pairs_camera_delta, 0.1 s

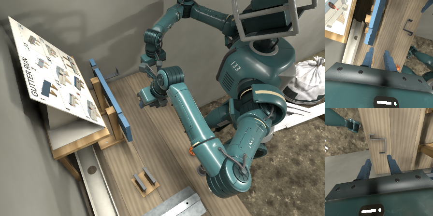R -42 -174 1134, 0 59 80, -84 43 -32, 46. L -56 -17 824, -38 32 87, 81 -34 48, 30. Base. Camera 1043, 0 -59 -80

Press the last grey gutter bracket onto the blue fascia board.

R: position x=+0 y=+0 z=+0 rotation rx=+0.1 ry=+0.0 rz=+0.0 | L: position x=+0 y=+0 z=+0 rotation rx=+0.1 ry=-0.1 rz=+0.0 | base forward=-1 left=+4 turn_left=-4.9
